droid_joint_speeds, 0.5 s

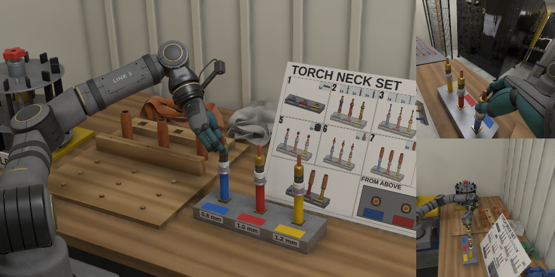R joints -43 83 -105 82 37 95 121, 459 -159 149, 19 -52 -83, -94 -35 0, 0, tips 16 32 105, 19 53 105, 4 31 89. Torso joints 470. Base. Camera -610 -789 792, 76 47 -45, 51 -86 -5

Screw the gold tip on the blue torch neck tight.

[0.08, 0.00, 0.00, -0.11, 0.01, 0.11, 0.09, 1.00, 0.000, 0.000, 0.000, 0.000, 0.000, 0.000, 0.000, 0.000, 0.000, 0.000, 0.000, 0.000, 0.000]
